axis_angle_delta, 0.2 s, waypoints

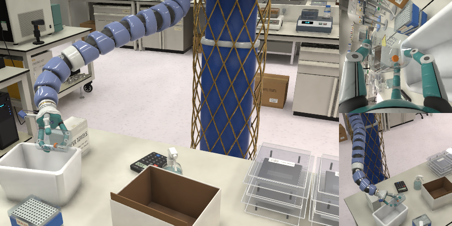R 1062 -291 206, 67 64 -39, -37 -17 -91, 66, tips 0 -65 151, 23 18 149, -23 18 149. Camera 1831 459 774, -83 -36 -42, -39 92 -1

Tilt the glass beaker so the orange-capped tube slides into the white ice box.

position: -0.5 0.5 -0.1; rotation: 0.64 0.67 -0.38 14.1; gripper: 5.1; thumb: 0.0 1.3 0.2; index: -0.4 -0.9 -0.2; middle: 0.5 -0.8 -0.2
